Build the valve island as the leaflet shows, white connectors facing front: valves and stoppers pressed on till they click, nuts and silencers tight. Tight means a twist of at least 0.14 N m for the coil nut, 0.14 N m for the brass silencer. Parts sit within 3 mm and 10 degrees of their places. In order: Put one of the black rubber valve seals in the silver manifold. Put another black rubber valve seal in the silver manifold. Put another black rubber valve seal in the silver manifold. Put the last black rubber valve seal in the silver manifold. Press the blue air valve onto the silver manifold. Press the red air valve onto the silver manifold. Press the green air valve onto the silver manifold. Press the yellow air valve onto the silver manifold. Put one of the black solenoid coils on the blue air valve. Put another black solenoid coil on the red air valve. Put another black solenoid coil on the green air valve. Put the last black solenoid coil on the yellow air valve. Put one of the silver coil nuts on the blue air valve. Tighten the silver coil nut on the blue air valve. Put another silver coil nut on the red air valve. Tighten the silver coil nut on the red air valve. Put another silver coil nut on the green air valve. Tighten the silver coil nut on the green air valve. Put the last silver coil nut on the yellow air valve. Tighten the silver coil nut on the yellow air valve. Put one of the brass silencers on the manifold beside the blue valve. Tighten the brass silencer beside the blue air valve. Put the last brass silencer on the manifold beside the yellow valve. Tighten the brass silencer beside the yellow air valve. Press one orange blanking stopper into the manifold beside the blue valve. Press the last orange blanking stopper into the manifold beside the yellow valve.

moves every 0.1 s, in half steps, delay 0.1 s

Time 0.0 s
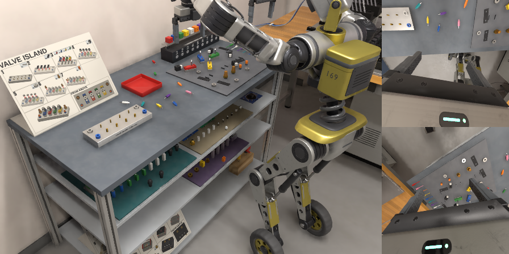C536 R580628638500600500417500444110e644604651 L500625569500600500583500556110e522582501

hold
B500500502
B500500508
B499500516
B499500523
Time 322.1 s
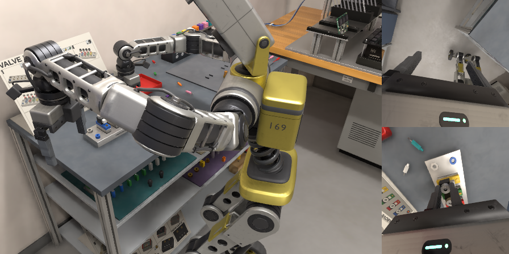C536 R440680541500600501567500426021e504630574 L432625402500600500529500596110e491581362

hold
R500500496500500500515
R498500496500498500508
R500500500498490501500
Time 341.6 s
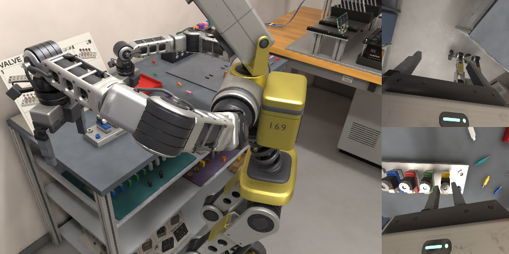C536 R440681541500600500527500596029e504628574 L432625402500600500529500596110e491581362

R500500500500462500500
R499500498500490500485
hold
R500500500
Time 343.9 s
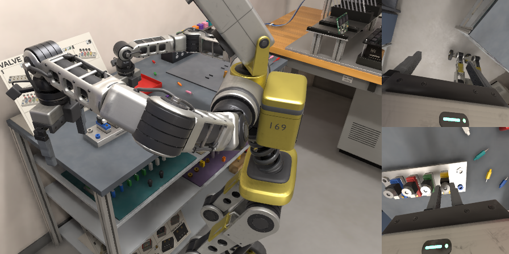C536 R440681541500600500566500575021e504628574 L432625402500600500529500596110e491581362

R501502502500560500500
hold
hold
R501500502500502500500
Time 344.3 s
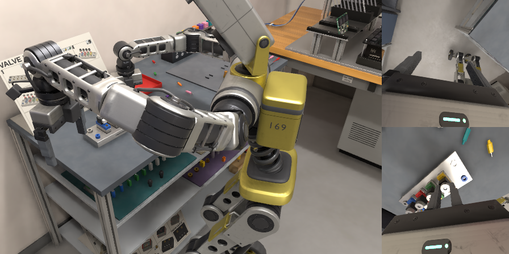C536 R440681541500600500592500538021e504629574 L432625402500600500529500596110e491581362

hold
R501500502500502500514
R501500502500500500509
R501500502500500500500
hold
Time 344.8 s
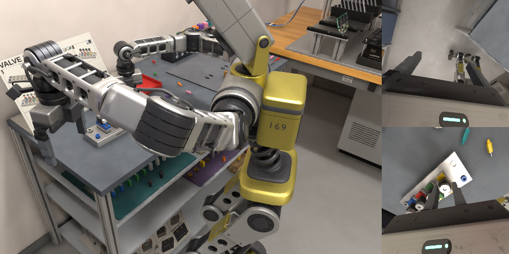C536 R440681541500600500593500537030e504629575 L432625402500600500529500596110e491581362

hold
hold
R499480498
R501458502500498500500
R521446517500492500500
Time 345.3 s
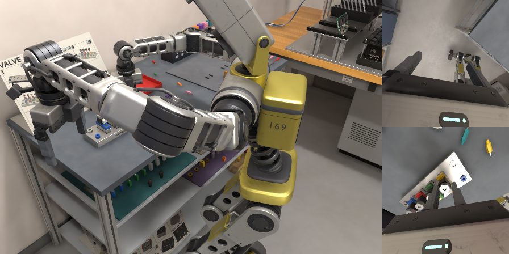C536 R440679541500600500593500537030e504628575 L432625402500600500529500596110e491581362

R544450537500488500505
R568472556500482500500
R585498566500478500500
R586506569499476498500
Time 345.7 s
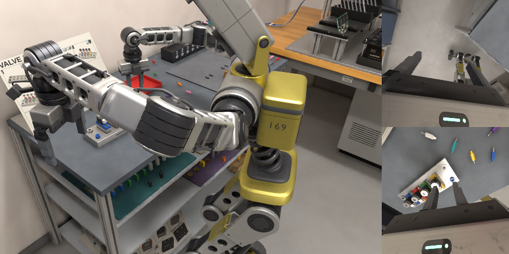C536 R449669549499600500589501546035e513624582 L432625402500600500529500596110e491581362

R585506570499476498500
R585506570499476498500
R586508569502476499500
R586506569502476499500
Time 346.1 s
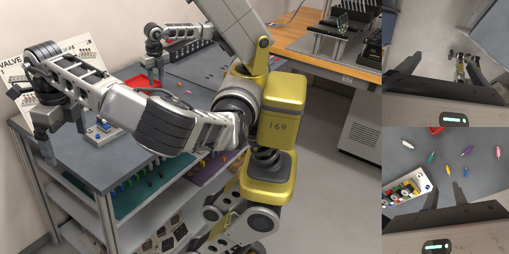C536 R468671565500600500579501561035e534625593 L432625402500600500529500596110e491581362

R586504569499476498500
R585506570499476498500
R584510568500476500500
R584510568500476500500
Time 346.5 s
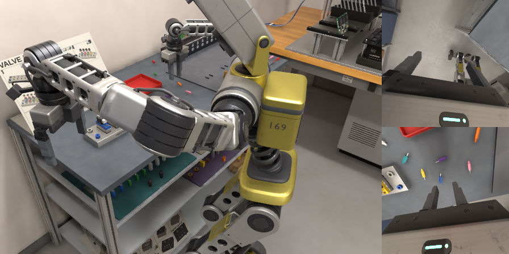C536 R487672581500600500566500575035e557624596 L432625402500600500529500596110e491581362

R584508568500476500500
R583506571502476499500
R583506576501476497500
R583508576499476498500e566492476
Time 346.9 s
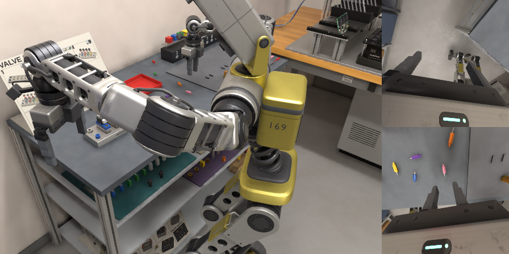C536 R508674599500600500550500587035e581620592 L432625402500600500529500596110e491581362

R582510574500476500500e559496475
R585508572500476500500e554498474
R587508571500476500500
R585508572502476499500
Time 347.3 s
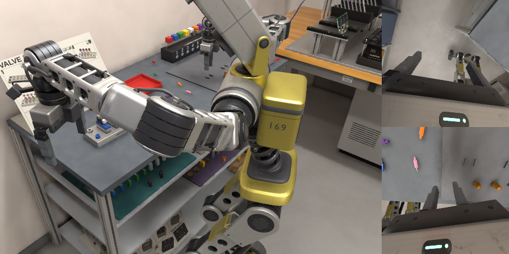C536 R524676613500600499535501594035e591620588 L432625402500600500529500596110e491581362

R582508569502476499500
R568516556500480500500
R550524540500486500500
R527526521502492499500
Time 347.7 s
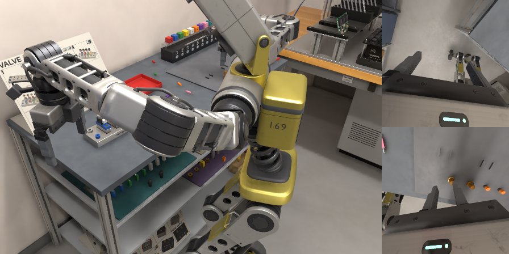C536 R542679629500600499518501598035e598618583 L432625402500600500529500596110e491581362

R507524506
R498514501
hold
R500500500
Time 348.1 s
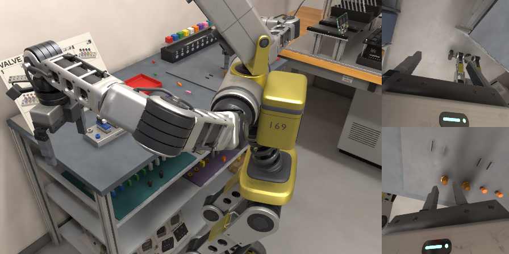C536 R544683631500600500515500599035e598618583 L432625402500600500529500596110e491581362

hold
R500502500
R500514500500496500500
R500530500500492500500
R499548498500494500500e493508505
R499558498500496500500e493510505
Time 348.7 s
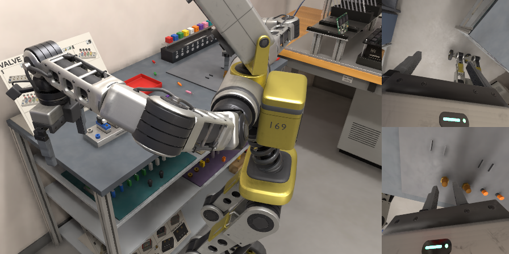C536 R544686631500600500512500599035e598618584 L432625402500600500529500596110e491581362

R499546498
R500528500
R502514499
hold
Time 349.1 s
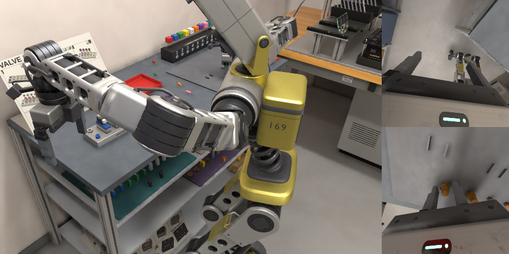C536 R544696631500600500511500599035e596620585 L432625402500600500529500596110e491581362

hold
hold
R500500500500500500480
hold
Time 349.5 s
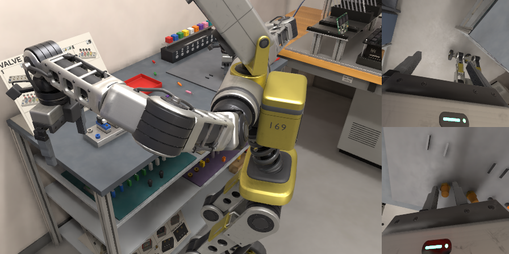C536 R544697630500600500511500599021e596620585 L432625402500600500529500596110e491581362

hold
hold
R500500500500500500494
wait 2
R499482498
R497462497500498500500
R486442488500486500500
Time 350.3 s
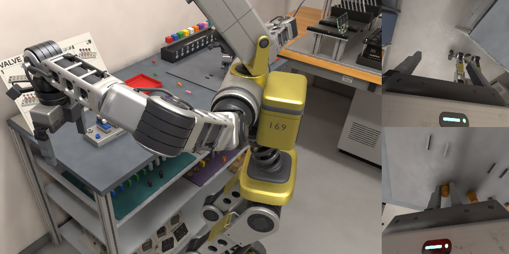C536 R544695630500600500511500599021e596619585 L432625402500600500529500596110e491581362

R469432479500472500500
R446446466499452498500
R425466456499434498500
R416476451500426500500
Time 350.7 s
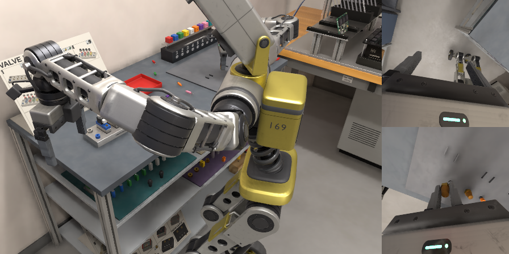C536 R537683626500600500489500599021e596618584 L432625402500600500529500596110e491581362

R415478449498426501500
R415478449498428501500
R414478452500428500500
R415478454500426500500
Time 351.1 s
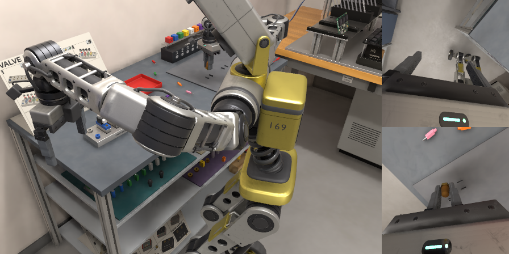C536 R516677613500600500432500573021e583620591 L432625402500600500529500596110e491581362

R416480451500426500500
R416480451500426500500
R417478453500428500500
R417480453498430501500e421504514
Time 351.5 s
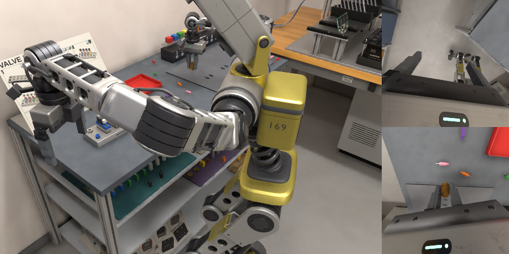C536 R498672602500600500403500524021e567623595 L432625402500600500529500596110e491581362

R421484453498432501500e423500509
R439488463501448502500e441500504
R462490477501466502500e461500501
R483494490500482500500e480498500
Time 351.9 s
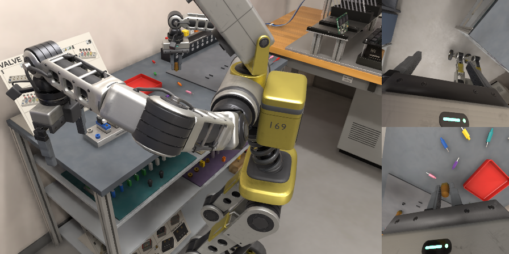C536 R483669593500600500401500483021e555623596 L432625402500600500529500596110e491581362

hold
hold
R500500500
B500500501
B498500510
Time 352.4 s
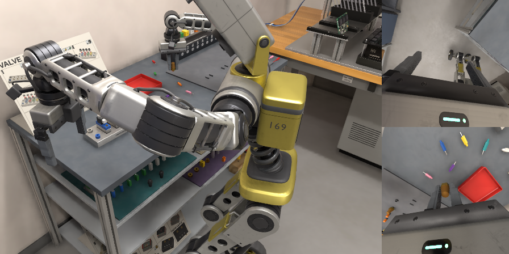C536 R481668592500600500403500475021e553623596 L432625402500600500529500596110e491581362

B495500526
R499500498 L501500497 B493500543
L503500497 B491500555
R499500498 L501500497 B489499561
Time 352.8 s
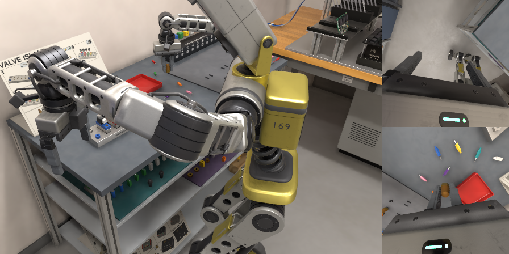C536 R471668584500600500406500466021e540623594 L441625390500600500520500598110e507581355

R499498498 B489499561
B490499555
B493500544
R501500502 B496500528
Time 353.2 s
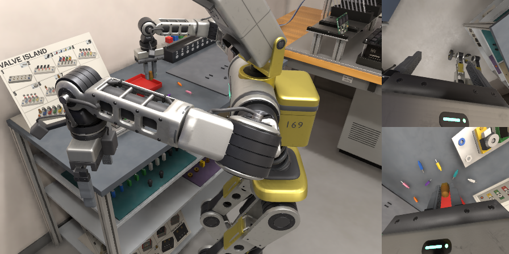C536 R457668568500600500413500451021e525623591 L458625372500600500504500600110e526581349

hold
R502502504 L497500503
hold
hold
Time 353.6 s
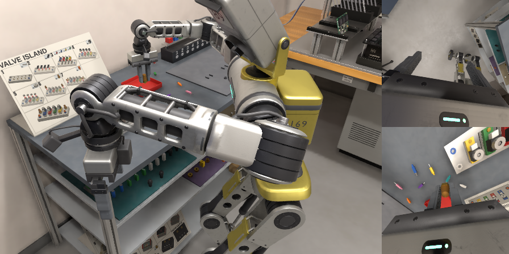C536 R453668564500600500415500447021e521623589 L464625367500600500499500600110e532581348

hold
R487500484500490500500
R468500466500480500500
R448500446500468500500
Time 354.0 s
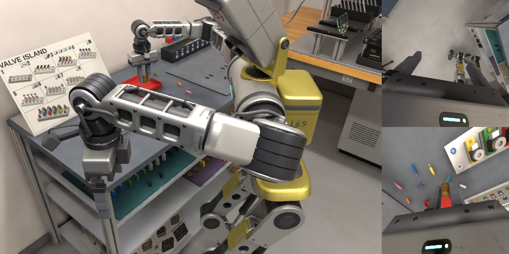C536 R452668562500600500417500445021e519623589 L464625367500600500499500600110e532581348

R435498430500458500500
R428498420501452502500
R428498418501450502500
R428498418500450500500
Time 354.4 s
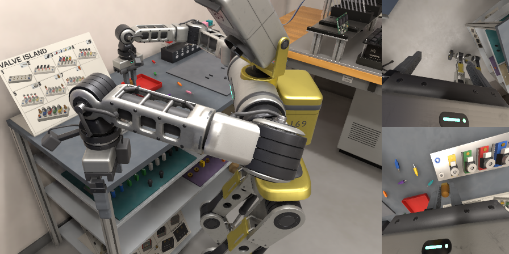C536 R437668545500600500441500419021e499624576 L464625367500600500499500600110e532581348

R426498419500452500500
R423498418501452502500
R423498418501450502500
R423502418501450502500
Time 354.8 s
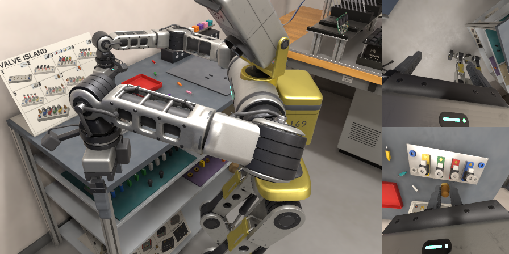C536 R423668529500600500470500405021e486623563 L464625367500600500499500600110e532581348

R427506422499454503500
R441512438499462503500
R458520457501472502500
R478524479501484502500
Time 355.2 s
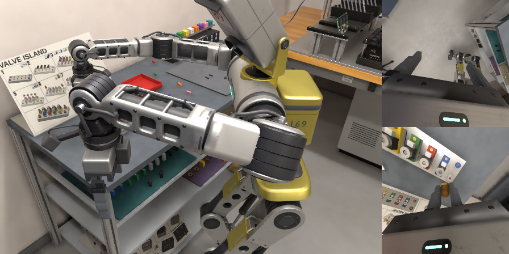C536 R408669512500600500505500400021e475622540 L464625367500600500499500600110e532581348

R492524497
R499514503
hold
hold
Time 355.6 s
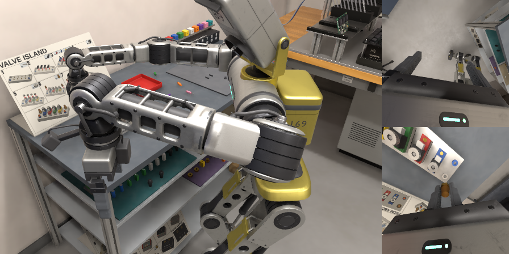C536 R405674510500600500512500401021e473623534 L464625367500600500499500600110e532581348

hold
R499516503
R499534503
R501548502
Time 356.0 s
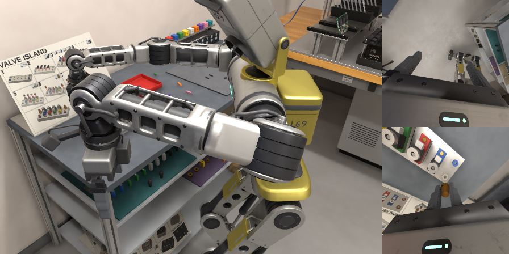C536 R405676510500600500511500401021e473624535 L464625367500600500499500600110e532581348

R502550499
R502550499
R500544500
R500534500
